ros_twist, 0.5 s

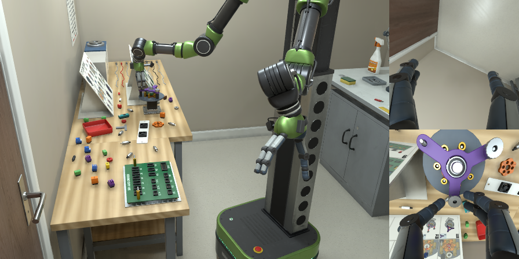R 495 -608 953, 0 7 -100, 9 99 7, 34, tips 0 -26 145, 12 25 147, -12 25 147. L 532 685 1140, 33 34 -88, -94 6 -33, 126, tips 0 75 145, 12 -74 147, -12 -74 147. Base. Camera 1099 1331 1654, -39 -81 -43, -90 43 1

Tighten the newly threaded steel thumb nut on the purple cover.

right_twist: {linear: {x: 0.001, y: 0.000, z: 0.000}, angular: {x: -0.01, y: 0.00, z: 0.93}}
right_gripper: {position: 0.035}
right_thumb: {thumb_x: 0.000, thumb_y: 0.000, thumb_z: 0.000}
right_index: {index_x: 0.000, index_y: 0.000, index_z: 0.000}
right_middle: {middle_x: 0.000, middle_y: 0.000, middle_z: 0.000}
left_twist: {linear: {x: 0.000, y: 0.000, z: 0.000}, angular: {x: 0.00, y: 0.00, z: 0.00}}
left_gripper: {position: 0.126}
left_thumb: {thumb_x: 0.000, thumb_y: 0.000, thumb_z: 0.000}
left_index: {index_x: 0.000, index_y: 0.000, index_z: 0.000}
left_middle: {middle_x: 0.000, middle_y: 0.000, middle_z: 0.000}
cmd_vel: {linear: {x: 0.000, y: 0.000}, angular: {z: 0.000}}
